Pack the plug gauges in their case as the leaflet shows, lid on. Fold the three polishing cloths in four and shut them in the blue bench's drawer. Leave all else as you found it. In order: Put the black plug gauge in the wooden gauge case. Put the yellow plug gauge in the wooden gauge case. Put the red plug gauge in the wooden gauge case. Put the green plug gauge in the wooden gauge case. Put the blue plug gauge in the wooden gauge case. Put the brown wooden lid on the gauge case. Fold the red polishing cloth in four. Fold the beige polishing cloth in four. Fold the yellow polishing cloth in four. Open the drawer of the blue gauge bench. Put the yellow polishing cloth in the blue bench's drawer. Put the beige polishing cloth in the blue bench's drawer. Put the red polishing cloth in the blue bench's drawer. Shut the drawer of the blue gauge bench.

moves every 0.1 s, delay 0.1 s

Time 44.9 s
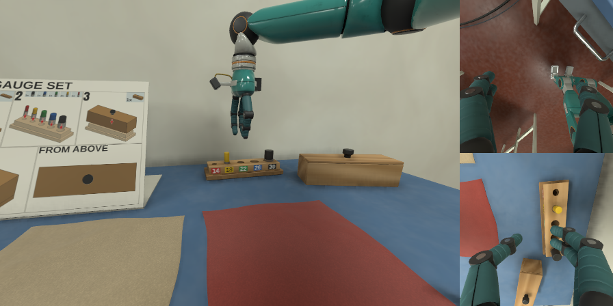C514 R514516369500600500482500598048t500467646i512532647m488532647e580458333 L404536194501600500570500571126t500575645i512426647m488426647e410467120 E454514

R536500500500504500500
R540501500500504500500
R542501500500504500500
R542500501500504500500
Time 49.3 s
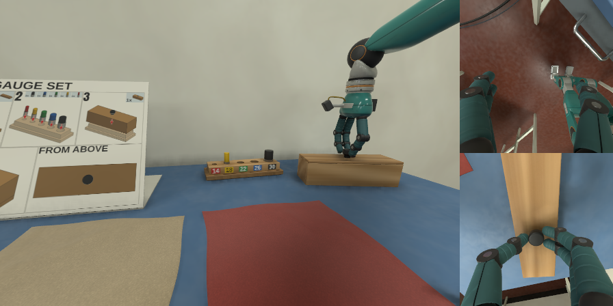C514 R584529369501600500505500600020t500480645i512517646m488518646e613443305 L404536194501600500570500571126t500575645i512426647m488426647e410468121 E454514

Ri500500501m500496500
Ri500501500m500496500
Ri500499499m500501500
Rt500507498i500493497m500495498
Rt500512496i500489496m500492497
Ri500491497
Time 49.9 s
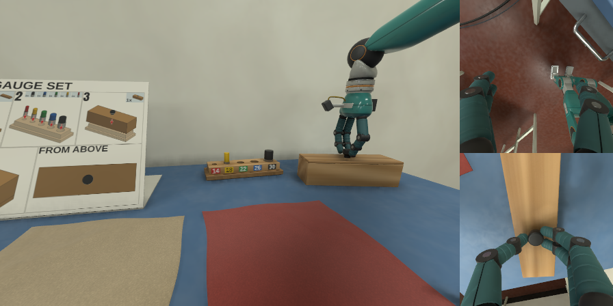C514 R584529369501600500505500600016t500480645i512513646m488514646e613443305 L404536194501600500570500571126t500575645i512426647m488426647e410468120 E454514

Rt500511496i500490497m500492497
Rt500513495i500489496m500490496
hold
Rt500514495i500488496m500489496
Rt500515495
hold
R500499499t500516494i500487495m500489496
R500495499m500488495
R501491500t500516493
R501488500t500518492i500485493m500486494
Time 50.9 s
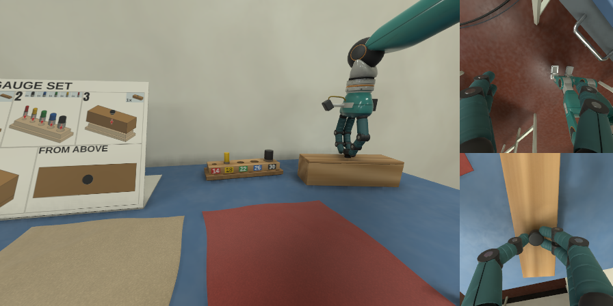C514 R584528369501600500505500600015t500481645i512513646m488513646e613442305 L404536194501600500570500571126t500575645i512426647m488426647e410468120 E454514

R500486500t500519492i500484493
R500486500
R500488500500500501500
R500493499
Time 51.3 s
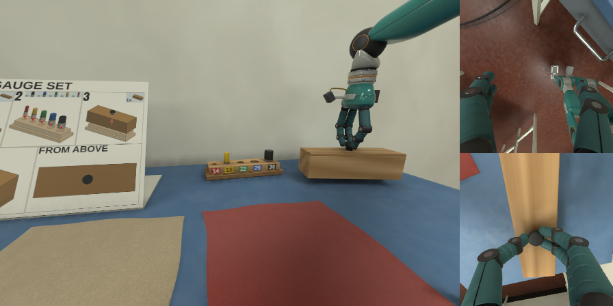C514 R585522369500600500505500600015t500481645i512512646m488513646e614441303 L404536194501600500570500571126t500575645i512426647m488426647e410468120 E454514

hold
R500499500
hold
hold
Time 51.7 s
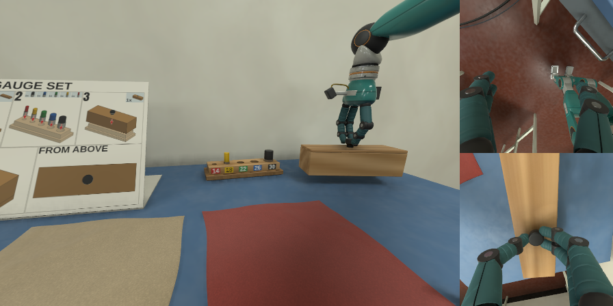C514 R585521369500600500505500600015t500481645i512512646m488513646e614441303 L404536194501600500570500571126t500575645i512426647m488426647e410468120 E454514

hold
R499504500
R499510500
R500512500
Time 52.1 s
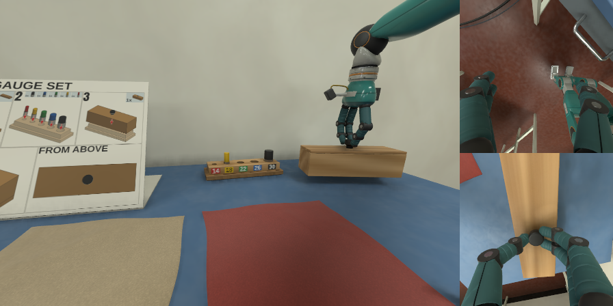C514 R584524369500600500505500600015t500481645i512512646m488513646e614442304 L404536194501600500570500571126t500575645i512426647m488426647e410468120 E454514

R500511500
R500507500
hold
hold
